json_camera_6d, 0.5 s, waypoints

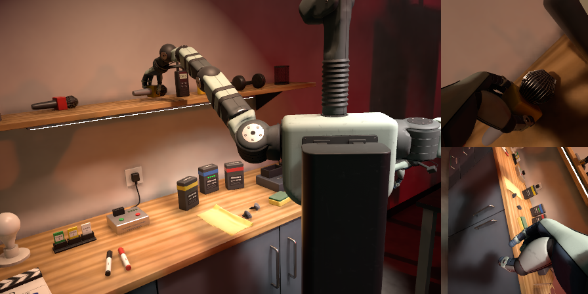R 626 142 1278, -3 90 44, -97 -14 22, 13, tips 13 22 105, 13 57 105, 5 37 62, -8 34 55. L -285 -242 1465, -13 90 41, 73 37 -58, 45, tips 12 -11 105, 18 -69 105, 3 -70 105, -11 -65 103. Camera 1514, -6 -97 -25
{"right": {"position": [0.626, 0.142, 1.278], "rotation": [-0.258, 0.418, -0.871, -0.966, -0.144, 0.217], "gripper": 0.013, "thumb": [0.013, 0.022, 0.105], "index": [0.013, 0.057, 0.105], "middle": [0.005, 0.037, 0.062], "ring": [-0.008, 0.034, 0.055]}, "left": {"position": [-0.285, -0.242, 1.465], "rotation": [0.673, -0.225, 0.705, 0.728, 0.369, -0.577], "gripper": 0.045, "thumb": [0.012, -0.011, 0.105], "index": [0.018, -0.069, 0.105], "middle": [0.003, -0.070, 0.105], "ring": [-0.011, -0.065, 0.103]}}

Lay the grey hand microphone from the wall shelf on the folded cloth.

{"right": {"position": [0.626, 0.142, 1.277], "rotation": [-0.258, 0.419, -0.871, -0.965, -0.145, 0.216], "gripper": 0.013, "thumb": [0.013, 0.021, 0.105], "index": [0.012, 0.057, 0.105], "middle": [0.006, 0.037, 0.063], "ring": [-0.008, 0.034, 0.056]}, "left": {"position": [-0.280, -0.261, 1.448], "rotation": [0.674, -0.228, 0.703, 0.727, 0.372, -0.577], "gripper": 0.031, "thumb": [0.015, -0.044, 0.095], "index": [0.018, -0.050, 0.102], "middle": [0.003, -0.058, 0.103], "ring": [-0.011, -0.065, 0.102]}}
